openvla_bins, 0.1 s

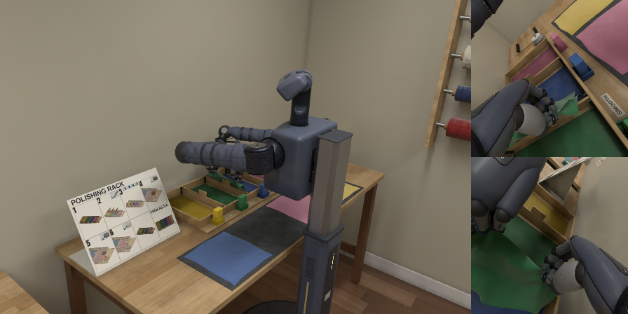R -117 80 2218, -4 93 37, -63 27 -73, 0, tips 18 38 123, 23 52 124, 6 45 124, -11 43 56, -22 42 51. L 0 118 2129, -4 92 38, -64 27 -72, 0, tips 18 -41 122, 23 -55 124, 5 -45 125, -10 -43 56, -22 -42 51. Base. Camera 1009, 4 -93 -38

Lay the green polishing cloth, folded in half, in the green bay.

125 132 126 128 128 128 0 128 128 128 128 128 128 128 128 128 128 128 128 128 128 128 126 132 126 128 128 128 0 128 128 128 128 128 128 128 128 128 128 128 128 128 128 128 128 128 128
